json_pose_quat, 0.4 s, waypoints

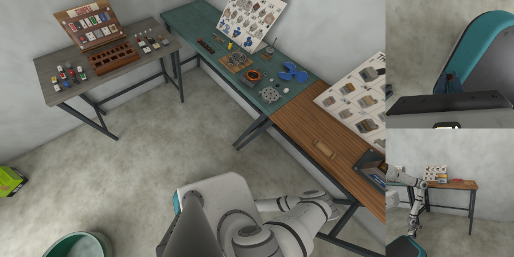R 250 1 294, 0 0 -100, -84 -55 0, 12. Base. Head 74 66. Camera -60 207 1463, 11 39 -91, 96 -27 0
{"arm": {"position": [0.250, 0.001, 0.294], "rotation": [0.000, 0.880, -0.476, -0.002], "gripper": 0.012}, "base": [0.000, 0.000, 0.000], "head": [1.299, 1.149]}

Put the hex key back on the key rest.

{"arm": {"position": [0.269, 0.015, 0.294], "rotation": [0.001, 0.926, -0.378, -0.002], "gripper": 0.000}, "head": [1.296, 1.149]}
